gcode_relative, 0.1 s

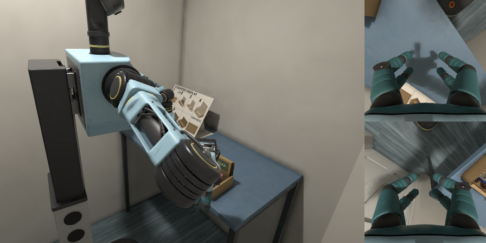R 289 -317 895, 5 -5 -100, 70 71 0, 28, tips 19 -22 131, 19 22 131, -19 22 131, -19 -22 131. L 431 191 913, 7 -6 -100, -77 63 -9, 50, tips 19 33 131, 19 -33 131, -19 -34 131, -19 33 131. Base. Camera -121 -760 1457, 51 76 -39, 84 -54 6

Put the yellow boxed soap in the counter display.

T1 G91 G1 X0.0 Y0.0 Z0.0 A0.0 B0.0 C0.0 S27.4
T2 G91 G1 X2.5 Y30.5 Z-0.1 A0.4 B0.0 C-5.7 S50.4
